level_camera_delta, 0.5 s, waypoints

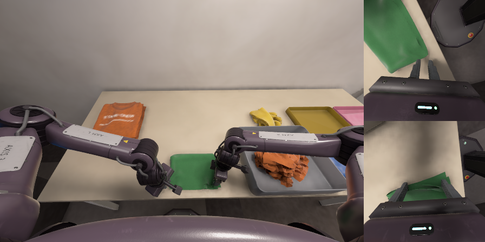R 173 668 213, 0 100 0, -25 0 -97, 89. L -70 622 158, 13 98 11, -55 17 -82, 20. Base. Head 0 50. Camera 683, 0 77 64, 100 0 0

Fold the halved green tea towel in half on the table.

R502507493497497500501 L500500500 B500500500
